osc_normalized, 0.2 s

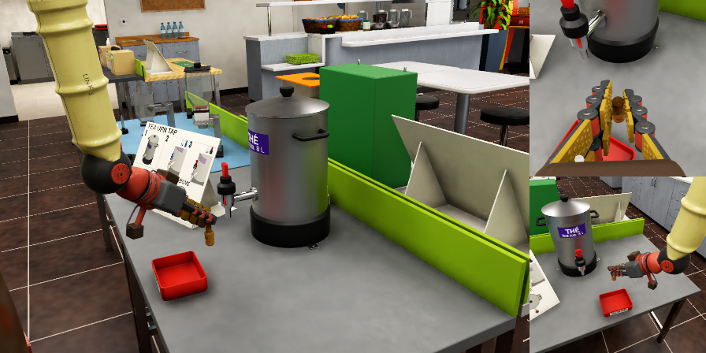R 602 126 154, 76 16 -63, 22 -98 1, 13. Base. Camera 125 -663 583, 59 72 -35, 76 -65 -4

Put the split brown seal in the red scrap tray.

[-0.226, 0.126, -0.056, -0.002, 0.000, 0.075, 1.00, 0.000, 0.000, 0.000]
